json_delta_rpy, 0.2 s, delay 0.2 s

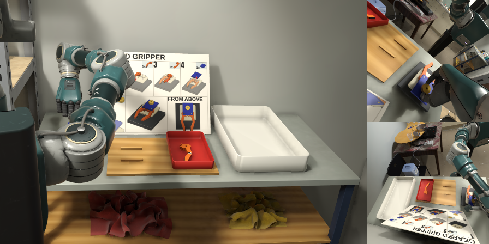R 563 -278 85, 0 0 -100, -96 27 0, 12, tips 16 27 124, 15 65 125, 6 44 73, -10 40 65, -21 39 58. Base. Camera -683 12 656, 80 -44 -41, -46 -89 7

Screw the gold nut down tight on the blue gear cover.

{"arm": {"position": {"x": -1.1, "y": 0.1, "z": -0.6}, "rotation": {"roll": 0.1, "pitch": -0.3, "yaw": -23.4}, "grip": 0.00, "middle": {"middle_x": 0.0, "middle_y": 0.0, "middle_z": -1.1}, "ring": {"ring_x": 0.0, "ring_y": 0.0, "ring_z": -1.1}, "little": {"little_x": -0.3, "little_y": 0.5, "little_z": -1.2}}}
